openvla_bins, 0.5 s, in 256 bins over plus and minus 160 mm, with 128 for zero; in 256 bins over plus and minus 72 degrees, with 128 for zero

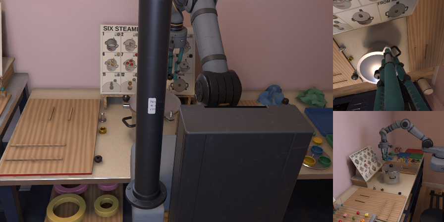R 15 -142 1407, -7 84 54, 81 -27 52, 28. Base. Camera 864, 7 -84 -54

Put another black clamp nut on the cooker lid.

124 141 136 128 128 128 46 128 128 128
